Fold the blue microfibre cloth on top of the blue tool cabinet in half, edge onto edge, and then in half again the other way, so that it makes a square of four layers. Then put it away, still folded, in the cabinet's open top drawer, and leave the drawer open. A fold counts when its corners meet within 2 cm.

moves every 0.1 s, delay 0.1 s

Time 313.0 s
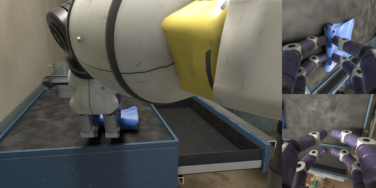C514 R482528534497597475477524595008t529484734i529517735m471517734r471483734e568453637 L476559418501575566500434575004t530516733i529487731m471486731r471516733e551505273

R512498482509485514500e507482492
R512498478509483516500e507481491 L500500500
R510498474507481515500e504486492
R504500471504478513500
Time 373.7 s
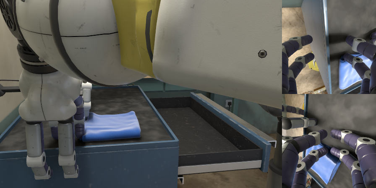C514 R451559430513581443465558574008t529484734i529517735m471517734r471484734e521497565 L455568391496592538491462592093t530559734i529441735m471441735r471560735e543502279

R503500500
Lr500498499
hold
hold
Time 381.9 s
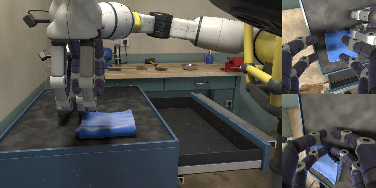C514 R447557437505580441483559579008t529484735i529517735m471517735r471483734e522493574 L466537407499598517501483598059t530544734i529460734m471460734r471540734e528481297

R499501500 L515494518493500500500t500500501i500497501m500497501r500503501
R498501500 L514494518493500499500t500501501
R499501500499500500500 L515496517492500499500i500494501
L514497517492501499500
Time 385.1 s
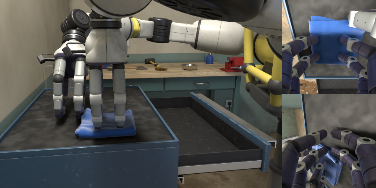C514 R445557437506575434484566573008t529484735i529517735m471517735r471483734e522499578 L477558423500600499487501599060t530543735i529457735m471458735r471542735e516480313

L500505500
hold
Lr500501500
R499500500 Lm500499500
R498500500 Lt499500499
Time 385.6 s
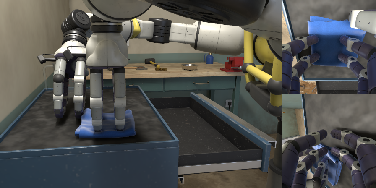C514 R445557437506575434484566573008t529484735i529517735m471517735r471483734e522499578 L477559423499600499487501599059t530543735i529458734m471458735r471542735e516480313

R495501499
R493501499
R491500499 Lt500501500r500502500
R491498500e499497492
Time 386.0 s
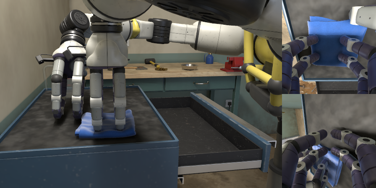C514 R443557437506575434484566573008t529484735i529517735m471517735r471483734e522500576 L477559423499600499487501599059t529542734i529457734m471457735r471542734e516480313

R491498500
R494498500500500500500 Li500499500
Lt501500501
R499499501
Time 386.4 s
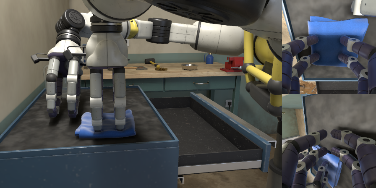C514 R440556437507575434484566573008t529484735i529517735m471517735r471483734e521499573 L477559423499600499487501599060t529543734i529457734m471458735r471543734e516480313

hold
hold
Lt500501500
hold
R498497505498500500500 Lm500499500r500502501
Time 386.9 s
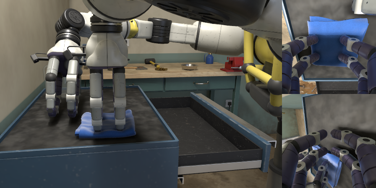C514 R440556437506575434484566573008t529484735i529517735m471517735r471483734e521499573 L477559423499600499487501599060t530543735i529457734m471457735r471543734e516480313

R497493512496500499500
R498491519495500499500 L500501500
R502493520495499498500 Lm500498500
R506495520495499497500 Li500500501
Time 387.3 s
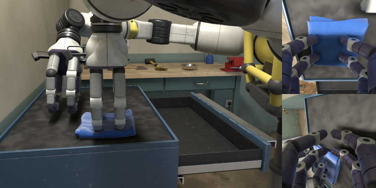C514 R440553443506571430484570570008t529484735i529517735m471517735r471483734e522502581 L477559423499600499487501599060t530543735i529457734m471457734r471543735e516480313

R510497519495499497500e506508527 Lt499501500r500501500
R513499515496499498500
R514499510
R510501504
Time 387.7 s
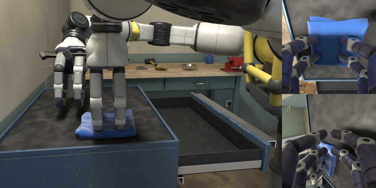C514 R444552450508567426486574565008t529484735i529517735m471517735r471483734e525504591 L477559423499600499487501599060t529543735i529457735m471457734r471543735e516480313

Lr500501500
hold
Lt501500500i500499499r500500501
R500500500
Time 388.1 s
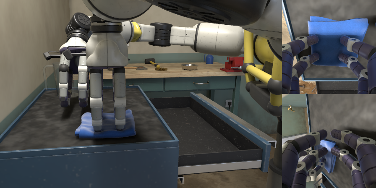C514 R446552450509567426486575565008t529484735i529517735m471517735r471483734e525504592 L477559423499600499487501599060t529543735i529458735m471457734r471543735e516480313

L500502500
L500503500m500499501r500500499
L500504500
hold
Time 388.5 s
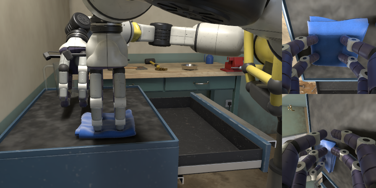C514 R446552450509567426486575565008t529484735i529517735m471517735r471483734e525504592 L477559424499600499487501599060t530543734i529457734m471457735r471542734e516480313

hold
Lt500497500i500502500m500502500r500498500
L500503500t500494499i500508499m500510498r500492499
L500504502t500485496i500521495m500522494r500479495
L500504503t500476492i500535488m500536488r500465488
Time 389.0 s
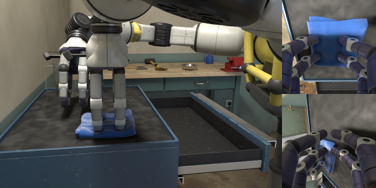C514 R446552450509567426486574565008t529484735i529517735m471517735r471483734e525504592 L477560424499600499487501599045t530536733i529465733m471466733r471535733e516481313

L500503503t500473491i500537486m500537486r500463486
L500502502t500482494i500524491m500524491r500475491
L500502502t500489498i500511498m500513497r500485496
L499503503t500494500i500505501m500507500r500491499
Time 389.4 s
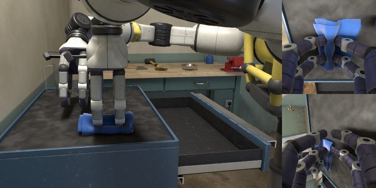C514 R446552450509567426486574565008t529484735i529517735m471517735r471483734e525504592 L477561425499600499487501599013t530522730i529484727m471483728r471519729e515481314

L499503503t500495500i500503501m500506500r500493499
L500503503t500496500i500503501m500505500r500494500
L500504503r500494499
L499504503t500493498i500508498m500509498r500491497
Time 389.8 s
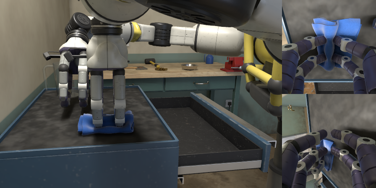C514 R446552450509567426486574565008t529484735i529517735m471517735r471483734e525504592 L477560426499600499487501599016t530522732i529481731m471481731r471520731e514481315

L499504503t500492498i500509498m500510498r500490497
L499504504t500486495i500519493m500519493r500480492
L500504504t500484494i500522492m500523491r500476491
L500504504t500477490i500532486m500532485r500467485
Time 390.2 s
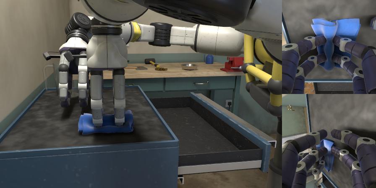C514 R446552450509567426486574565008t529484735i529517735m471517735r471483734e525504592 L477560427499600499487501599011t529520732i529483731m471483731r471518731e514480316

L500504504t500476489i500532485m500533484r500467484
L499504504t500476489i500532484m500534484r500466483
L499504503i500532484
L499504502
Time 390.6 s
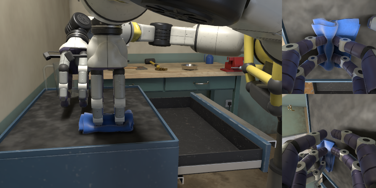C514 R446552450509567426486574565008t529484735i529517735m471517735r471483734e525504592 L477560429499600499487501599009t529519732i529484731m471484731r471517731e513480317

hold
hold
R500493505 L499494502
R500486509501500501500 L498484504
R501479514503501501500 L498475506501500499500i500533484
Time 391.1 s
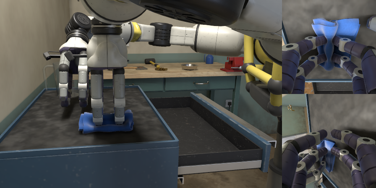C514 R446550451509567426486574565008t529484735i529517735m471517735r471483734e525503593 L476559429500600499487501599009t529519732i529484731m471484731r471518732e513479318

R502476516504501501500 L500470506t500476489
R503474518505500500500e505473505 L501471507r500465483
R504476520507499500500 L503474508
R504476522508500501500 L507476509m500534484
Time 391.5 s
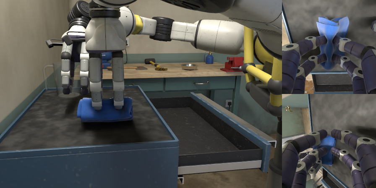C514 R447540458508571430486570570008t529484735i529517735m471517735r471483734e528493596 L477547432500600500487500599009t529519732i529484731m471484731r471518732e513475321

R506476523509500501500 L512476510e502484507
R508477524510500500500 L518480511m500534483
R508477524511500500500 L520482511t500475489i500533484r500464482
R507482521510500500500 L519488508500499500500
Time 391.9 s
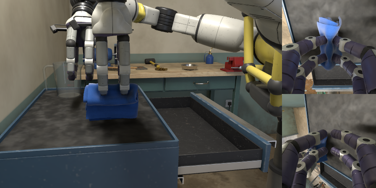C514 R450531469506579439485561578008t529484735i529517735m471517735r471483734e531481599 L482538436500600500487500599009t529519732i529484731m471485731r471518732e513469324

R506488515507499500500 L515492506
R503495507504499500500 L508497503i500534484m500534483
hold
Lt501475488
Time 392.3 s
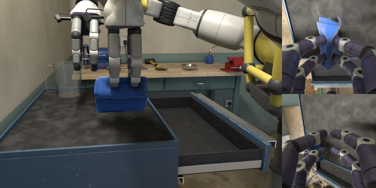C514 R452526475506584446485554583008t529484735i529517735m471517735r471483734e532476599 L488535438499600500486500599009t529518733i529484731m471485731r471518732e514467325

L500500500i500534483m500535483r500463482
R500500500
Lt500474488
Lm500535482
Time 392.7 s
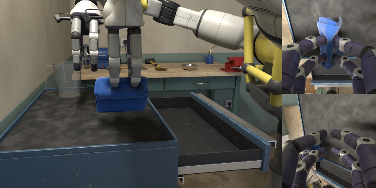C514 R452527475506584446485554583008t529484735i529517735m471517735r471483734e532476598 L488535438500600500486500599009t529519733i529484731m471485732r471518733e514467325

Lr500463481
Li500535483
hold
hold
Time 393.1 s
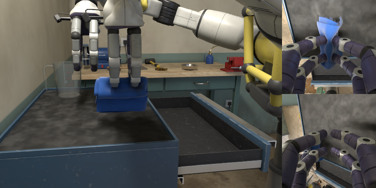C514 R452527475506584446485554583008t529484735i529517735m471517735r471483734e532476598 L488535438500600500486500599009t529519733i529484731m471485732r471518733e514467325

hold
hold
hold
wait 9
L507500510
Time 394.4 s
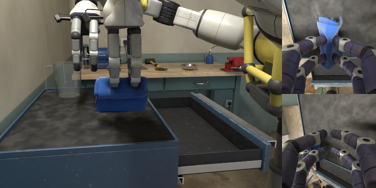C514 R452527475506584446485554583008t529484735i529517735m471517735r471483734e532476598 L488535438500600500486500599009t529519733i529484731m471485732r471518733e514467325

L516500521
L525500533e493488525
L530500540e492485531
L533500542500499500500e492486535
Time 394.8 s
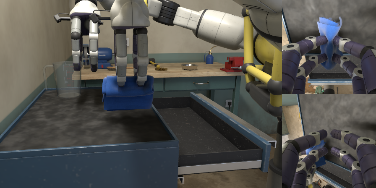C514 R452527475506584446485554583008t529484735i529517735m471517735r471483734e532476598 L495535448500600500486500599009t529519733i529484731m471485732r471518733e511463335

Re501496500 L534500543e492488537
L534500544e493488538
L534499544e494488539
L535500545e495489541
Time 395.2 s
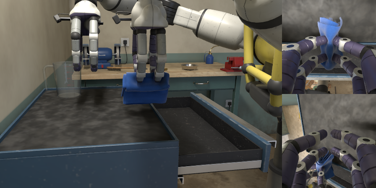C514 R452526475506584446485554583008t529484735i529517735m471517735r471483734e532475598 L509535466499600499485501599009t529519733i529484732m471485732r471518733e508457352

L535500545502499499500e496490542
L535501545e498491543
L534504543e499493542
L533512543e499497543
